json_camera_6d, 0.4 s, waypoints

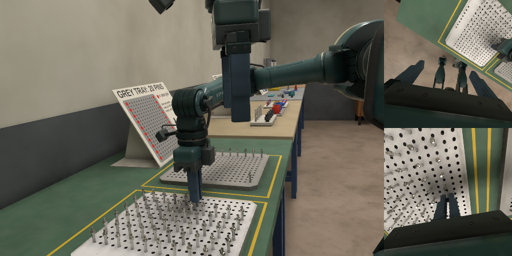R 9 151 679, 6 98 19, 36 -21 91, 7. L 56 -31 395, 7 98 19, 3 -20 98, 110. Base. Camera 319, -7 -98 -19
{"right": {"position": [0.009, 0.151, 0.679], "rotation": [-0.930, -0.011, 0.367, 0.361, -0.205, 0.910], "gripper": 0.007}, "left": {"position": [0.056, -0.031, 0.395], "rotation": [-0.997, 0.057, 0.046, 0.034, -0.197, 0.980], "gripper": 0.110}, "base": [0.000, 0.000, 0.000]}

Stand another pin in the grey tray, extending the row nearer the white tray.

{"right": {"position": [0.009, 0.132, 0.676], "rotation": [-0.930, -0.009, 0.366, 0.360, -0.205, 0.910], "gripper": 0.000}, "left": {"position": [0.056, -0.031, 0.395], "rotation": [-0.997, 0.057, 0.046, 0.034, -0.197, 0.980], "gripper": 0.110}, "base": [-0.001, 0.000, 0.000]}
